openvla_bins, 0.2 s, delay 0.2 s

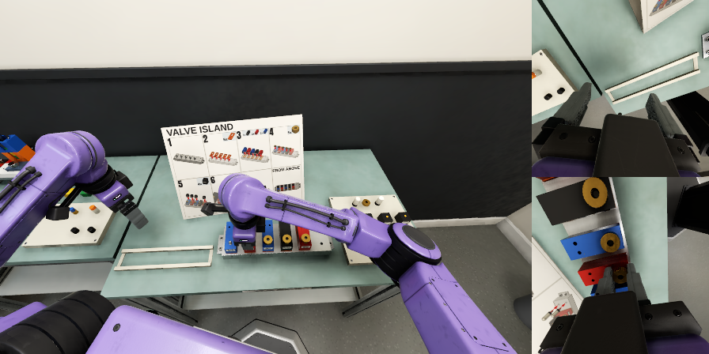R -48 173 555, 0 66 75, -2 75 -66, 23. L -359 94 534, 0 66 75, 84 41 -36, 92. Base. Head 14 49. Camera 611, 0 -66 -75

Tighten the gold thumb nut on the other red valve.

128 127 128 128 181 188 1 128 128 128 128 128 128 249 128 128 128 128 128
